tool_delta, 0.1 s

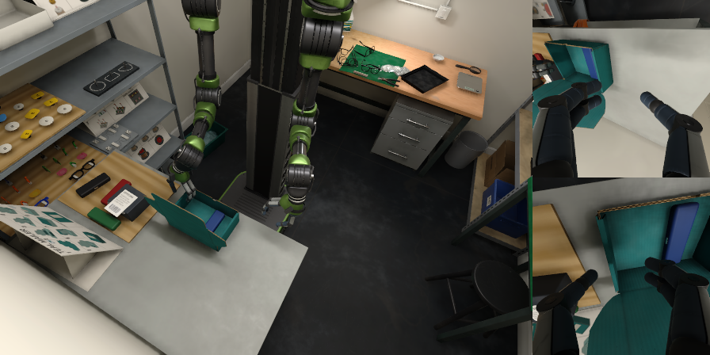R -290 1049 678, -2 98 -22, 86 -10 -50, 65, tips 0 -42 146, 12 40 147, -12 40 146. L 85 977 539, -53 85 1, 71 45 -54, 54, tips 0 36 145, 12 -35 146, -12 -35 146. Base. Camera 1979, 5 80 60, 100 -6 0

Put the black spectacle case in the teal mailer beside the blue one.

R501424490504496503501t500501500i500500500m500500500 L500500500500500500501t500500500i500500500m500500500 B500500500
